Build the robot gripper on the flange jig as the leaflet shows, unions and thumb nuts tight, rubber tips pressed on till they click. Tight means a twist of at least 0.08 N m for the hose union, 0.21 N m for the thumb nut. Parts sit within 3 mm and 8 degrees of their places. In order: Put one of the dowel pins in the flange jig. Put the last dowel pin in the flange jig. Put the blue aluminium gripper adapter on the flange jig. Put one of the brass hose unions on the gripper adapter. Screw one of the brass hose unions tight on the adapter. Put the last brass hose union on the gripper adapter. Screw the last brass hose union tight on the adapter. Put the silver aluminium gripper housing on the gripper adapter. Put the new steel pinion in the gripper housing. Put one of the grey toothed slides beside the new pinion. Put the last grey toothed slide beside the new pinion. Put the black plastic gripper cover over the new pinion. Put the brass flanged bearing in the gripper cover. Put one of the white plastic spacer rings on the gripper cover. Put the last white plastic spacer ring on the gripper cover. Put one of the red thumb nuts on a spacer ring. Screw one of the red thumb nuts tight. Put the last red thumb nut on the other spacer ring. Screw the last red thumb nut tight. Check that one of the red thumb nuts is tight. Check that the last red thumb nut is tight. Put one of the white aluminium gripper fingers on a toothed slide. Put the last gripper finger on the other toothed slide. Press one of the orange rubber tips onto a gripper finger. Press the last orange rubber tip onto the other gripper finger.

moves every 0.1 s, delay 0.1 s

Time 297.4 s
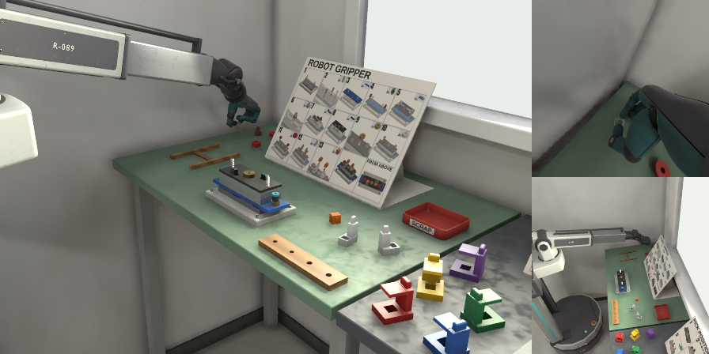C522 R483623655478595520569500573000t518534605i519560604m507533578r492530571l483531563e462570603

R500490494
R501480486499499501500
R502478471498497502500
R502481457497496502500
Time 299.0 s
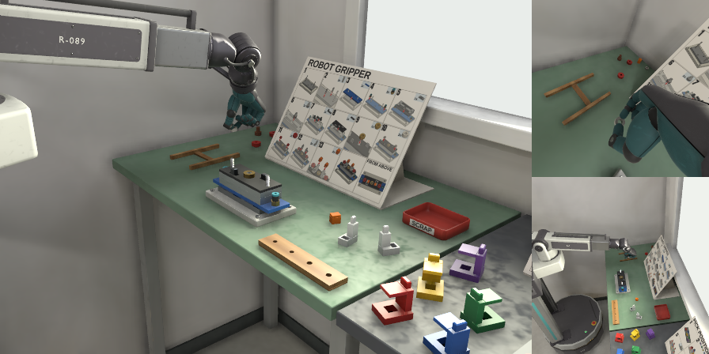C522 R483603573466593491545525586000t518534604i519560605m507533576r492530569l483531561e469546538

R500495446494495502500
R502498451495496501500
R503505460496497501500
R503512469497497501500
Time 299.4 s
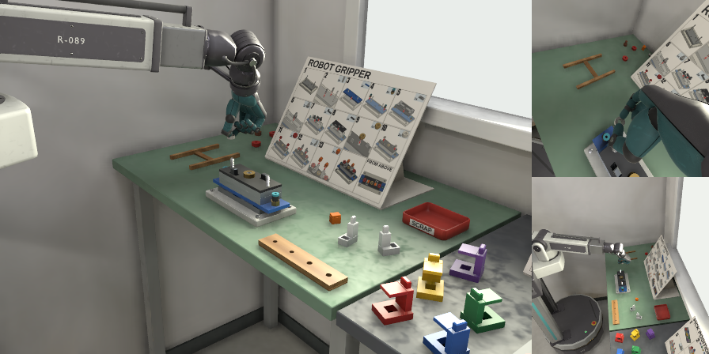C522 R483602549465592482539532587000t518534604i519560605m507533576r492530569l483531561e470544523

R503516482
R502516493t500502498i500497499
R501510499m500500501r499500500l501500501
Rl500500502
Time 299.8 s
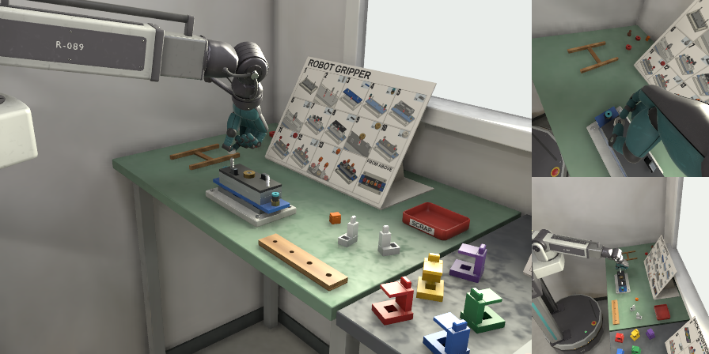C522 R483607544465591480537533587000t519534604i519561605m507533576r492530569l483531561e471549520

hold
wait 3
R500501502
hold
hold
